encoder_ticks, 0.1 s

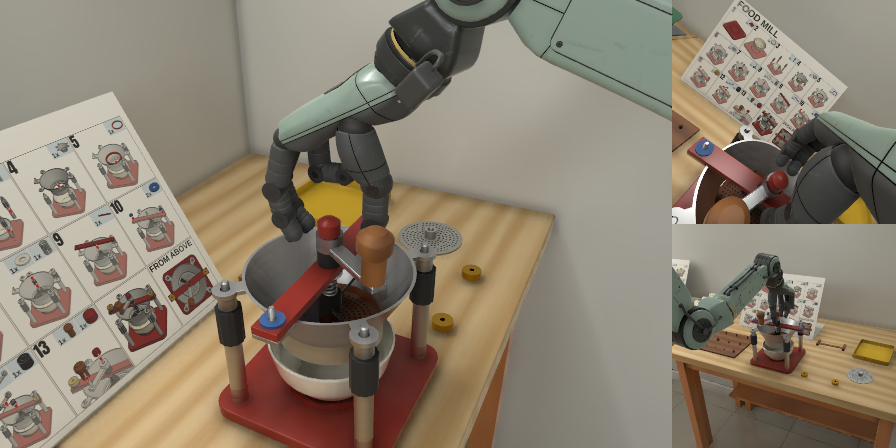R joints -3 17 91 4 -72 -7, 691 64 198, 0 0 -100, 99 17 0, 53, tips 19 17 149, 30 90 150, 8 89 150, -14 48 79. Torso joints 840. Base. Camera 387 444 482, 53 -68 -50, -80 -61 -2
2016,2247,3079,2097,1234,1971,53,19,17,149,30,90,150,8,89,150,-14,48,79,840,0,0,2048

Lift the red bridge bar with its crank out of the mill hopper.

2008,2242,3074,2092,1245,1979,51,19,20,148,30,86,149,8,86,149,-14,48,78,840,0,0,2048
